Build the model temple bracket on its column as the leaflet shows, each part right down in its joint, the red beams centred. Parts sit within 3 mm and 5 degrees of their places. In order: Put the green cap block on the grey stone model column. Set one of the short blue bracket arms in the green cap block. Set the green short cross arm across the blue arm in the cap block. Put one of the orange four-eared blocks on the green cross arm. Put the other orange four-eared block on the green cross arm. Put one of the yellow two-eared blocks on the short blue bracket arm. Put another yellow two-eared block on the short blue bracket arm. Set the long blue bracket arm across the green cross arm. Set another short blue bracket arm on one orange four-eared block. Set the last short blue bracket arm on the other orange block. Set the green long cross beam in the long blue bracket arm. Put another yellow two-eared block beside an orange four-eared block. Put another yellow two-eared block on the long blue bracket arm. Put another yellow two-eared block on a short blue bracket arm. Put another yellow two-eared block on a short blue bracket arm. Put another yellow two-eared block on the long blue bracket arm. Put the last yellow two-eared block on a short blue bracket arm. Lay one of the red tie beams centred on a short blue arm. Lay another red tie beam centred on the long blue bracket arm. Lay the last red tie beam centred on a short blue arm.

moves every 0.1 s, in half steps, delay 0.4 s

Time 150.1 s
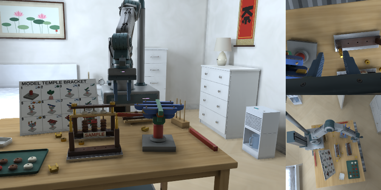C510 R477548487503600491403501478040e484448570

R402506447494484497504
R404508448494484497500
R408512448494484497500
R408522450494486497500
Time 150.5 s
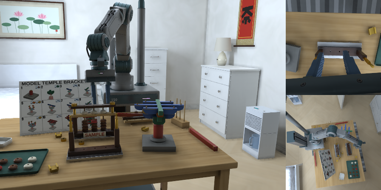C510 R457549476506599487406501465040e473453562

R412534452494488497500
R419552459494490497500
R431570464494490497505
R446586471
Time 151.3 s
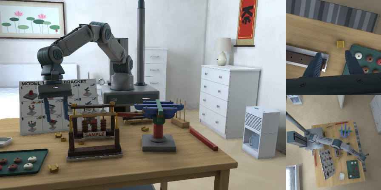C510 R422563458513598482415501448049e447477547

R498578500
R500566500
R500556500
R500544500
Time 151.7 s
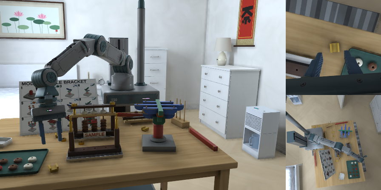C510 R418583456513597482415501448045e442492542

R500532500
R500516500
R500504500
hold
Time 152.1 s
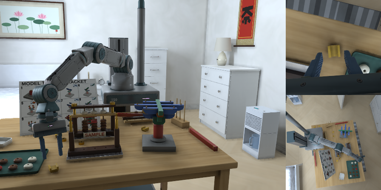C510 R418596456513597481415501448045e440501540

hold
R500508498
R500516498500500500503
R500524500
R500526500
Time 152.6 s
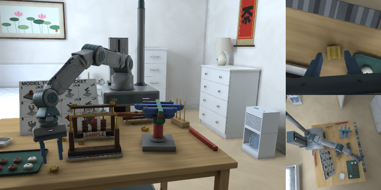C510 R418599456513597481415501448045e440504540

R500524500498500502495
R500520500
R502516500
R500514500
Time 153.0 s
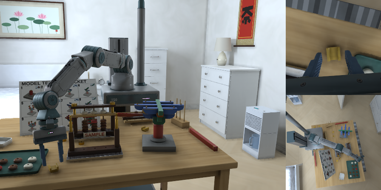C510 R418602455513597481415501448048e440506539

R500508500
R500502500
hold
R500500500500500500495
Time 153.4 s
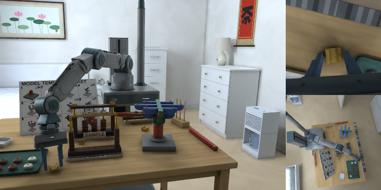C510 R418606456512597481415500448043e440508539

R500500500
R500500500500500500495
hold
R500500500500500500495
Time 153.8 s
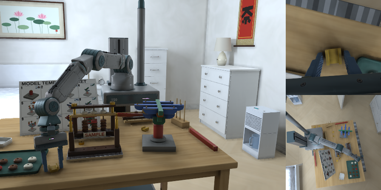C510 R418607456512597481415500448043e440509539

hold
R500498500500500500495
hold
hold
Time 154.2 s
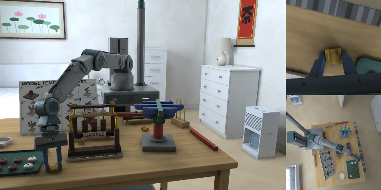C510 R418607455512597481415500448033e440509539

R500500500
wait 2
R500488500
R500474500
R500456500
R500448500e510466503
R500436500e512458505
R502426500e509454507
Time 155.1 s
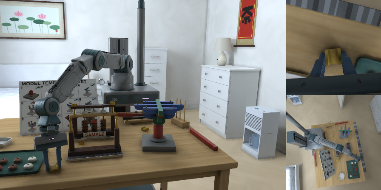C510 R418607455512597481415500448030e440509539

R500410500e507446511
R498400500e507444513
R498394500502506500500
R502394500502516500500
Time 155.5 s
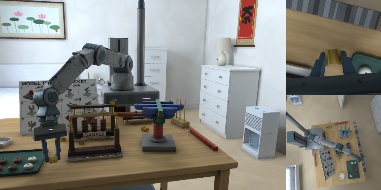C510 R418597455512597480415500448030e441502540

R510396503500526500500
R517402508500534500500
R527414514500538500500
R532430519500540500500
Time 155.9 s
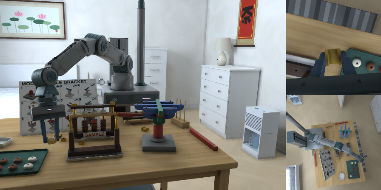C510 R417577455511597481414500449030e443490542

R542444524500540500500
R548456526502540500500
R552470527502538500500
R552480529502538500500
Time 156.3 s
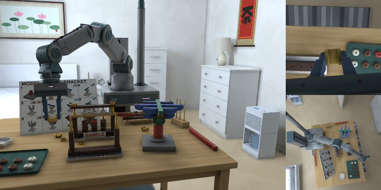C510 R421557457507597478405500469030e449476547

R552486531500540500500
R554490529500540500500
R554496529500540500500
R552500527502538500500
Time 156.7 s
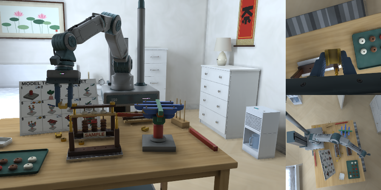C510 R430548461501597477400500497030e460465552

R552500529502538500500
R552498529500540500500
R552498529500540500500
R552498531500540500500e561494519
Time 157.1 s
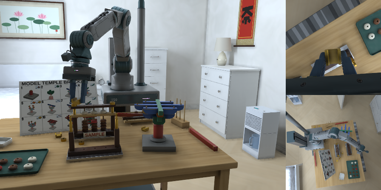C510 R441546467494597478403500525030e472458557

R552500529502538500500
R552500531500538500500
R552500531500540500500
R554498531500540500500
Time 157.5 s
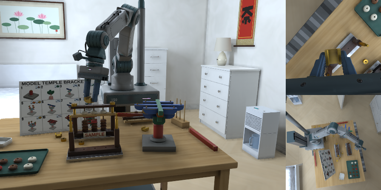C510 R452545472489597480414500551030e483455561

R556498529502540500500
R556500531502540500500
R558500531500540500500
R561498533500538500500
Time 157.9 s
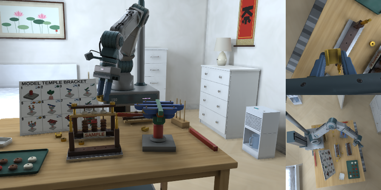C510 R463545478484597484431501573030e495455565

R565498536500538500500
R567498538500540500500
R573502540502540500500
R577506543502538500500
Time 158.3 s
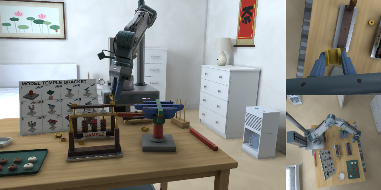C510 R474545484480598490455500589030e504455570

R573512538500532500500
R565516536500526500500e544514526
R552524529500516500500
R538532519
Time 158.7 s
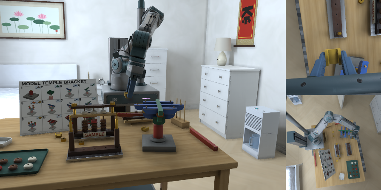C510 R488545491478598496481500598030e514456575

R521532510
R508526505
R502516502
hold
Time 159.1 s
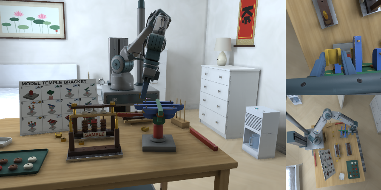C510 R502548498478597500500500600030e523459580

hold
hold
R500502502
R502506502
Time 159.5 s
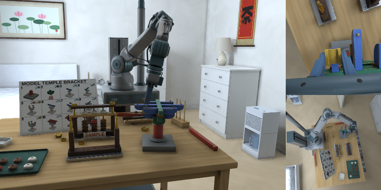C510 R505554500478597500500500600030e525461580

R502508502
R500508500
R500506500
R500506500
R500506500
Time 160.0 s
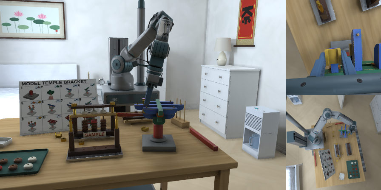C510 R505554500478597500500500600030e525461580

R500508498
R498506498
R500506500
R500506502
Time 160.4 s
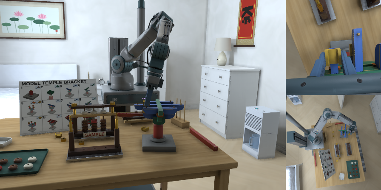C510 R505556500478597500500500600030e525462580

R500506502
hold
hold
hold
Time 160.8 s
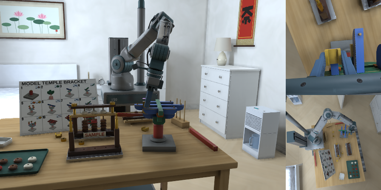C510 R505557500478597500500500600030e525462580

R500500500500500500515
R500500500500500500513
hold
hold
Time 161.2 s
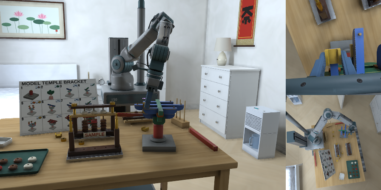C510 R505558500478597500500500600030e525463580

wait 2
R500488500
R500476500
R496462500
R488456501
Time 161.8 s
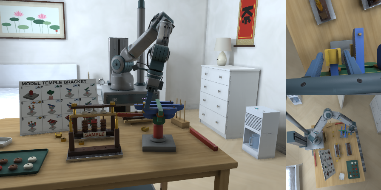C510 R505558500478597500500500600043e526463580

R469458509500504498500
R450466518500510496500
R428478524501514494500
R415488529501518492500
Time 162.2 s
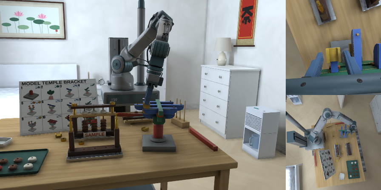C510 R504552500478597500500500600043e525461581

R407498532501522490500
R403500534499526488504
R399502531497528488500
R399502531497530488497e451478492
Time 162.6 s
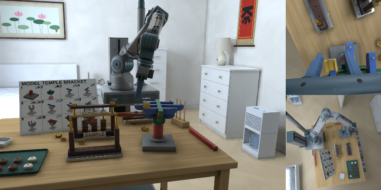C510 R493546504481598501507500600043e519454583

R401502530495532486500e449482490
R401502530495534486500
R401502530493534485500
R401502530493534485500
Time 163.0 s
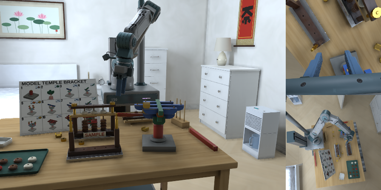C510 R471546511491600503528500596044e506447582

R401500528491534485500
R401500530491534487500
R399502529489534487500
R399502529489534489500
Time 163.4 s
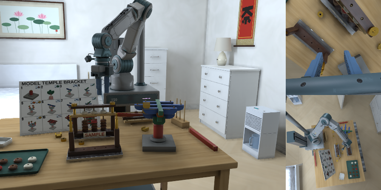C510 R453547517501600500547500588044e498444580

R397502529489534489500
R397502527489532491504e441506481
R397504527489530491500e440510479
R399508527489528493500e436514478
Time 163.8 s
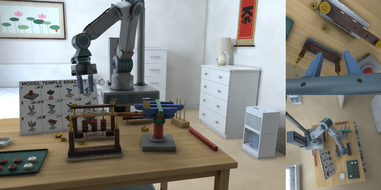C510 R432547523510599491567500574044e484442578

R401520530489526493497e432518476
R407536528490524495500
R424560523492518497500
R444582517494514497500
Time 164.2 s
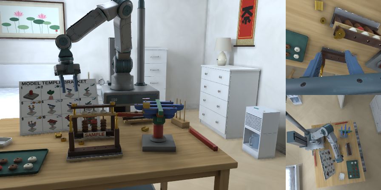C510 R411548529513597481582500557048e472443574

R469598515
R487604511
R499602508
R506596505e471552461
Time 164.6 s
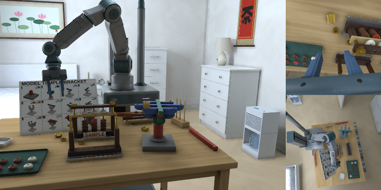C510 R394557534513595473590500544045e457448568

R508586505e477550466
R510576505
R506564505
R504556502
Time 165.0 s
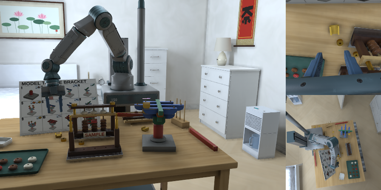C510 R391578536513595472591500542045e446459560

R502544500
R504532502
R502516502
hold
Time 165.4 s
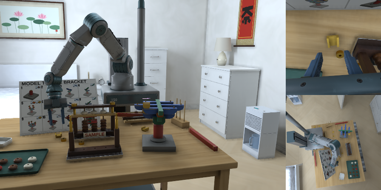C510 R392593537513595472591500542045e441468554

hold
hold
R498506498500500500503
R498514498
